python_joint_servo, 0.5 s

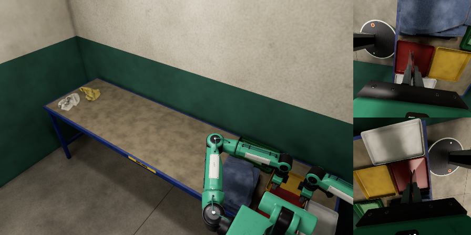R joints 108 30 -95 111 106 -88 -11, 500 -73 287, 0 0 -100, -100 0 0, 6. L joints 105 31 -92 112 104 -91 -9, 498 76 287, 1 0 -100, 100 1 1, 6. Torso joints 635. Base. Camera -507 53 1470, 64 45 -63, 58 -82 0
right.servo_j([1.882, 0.525, -1.660, 1.931, 1.845, -1.539, -0.184])
right.gripper.move(0.006)
left.servo_j([1.835, 0.538, -1.603, 1.946, 1.809, -1.583, -0.157])
left.gripper.move(0.006)
torso.move(0.635)
base.move(0.000, 0.000, 0.000)

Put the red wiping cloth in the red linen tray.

right.servo_j([1.891, 0.542, -1.678, 2.075, 1.839, -1.491, -0.076])
right.gripper.move(0.007)
left.servo_j([1.834, 0.557, -1.620, 2.093, 1.802, -1.539, -0.027])
left.gripper.move(0.007)
